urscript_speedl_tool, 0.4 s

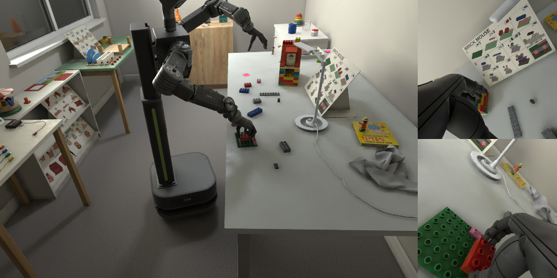R 133 743 1142, -1 100 0, 100 1 3, 43, tips 12 10 105, 20 65 105, 5 65 105, -9 36 47, -18 35 43. L 245 456 1596, 0 100 0, -97 0 -23, 81, tips 13 10 103, 18 -89 104, 3 -90 105, -11 -90 102, -24 -88 86. Base. Camera 1527, -3 55 84, 100 6 0

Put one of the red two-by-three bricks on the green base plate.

speedl(in_tool([-0.004, 0.002, 0.013, -0.04, -0.02, 0.00]), a=5) # right
rq_move(167) # right
set_thumb([0.003, -0.003, 0.000]) # right
set_index([0.000, 0.000, 0.000]) # right
set_middle([0.000, 0.000, 0.000]) # right
set_ring([0.000, 0.000, 0.000]) # right
set_little([0.000, 0.000, 0.000]) # right
speedl(in_tool([0.000, 0.000, 0.000, 0.00, 0.00, 0.00]), a=5) # left
rq_move(0) # left
set_thumb([0.000, 0.000, 0.000]) # left
set_index([0.000, 0.000, 0.000]) # left
set_middle([0.000, 0.000, 0.000]) # left
set_ring([0.000, 0.000, 0.000]) # left
set_little([0.000, 0.000, 0.000]) # left
set_base([0.000, 0.000, 0.000])
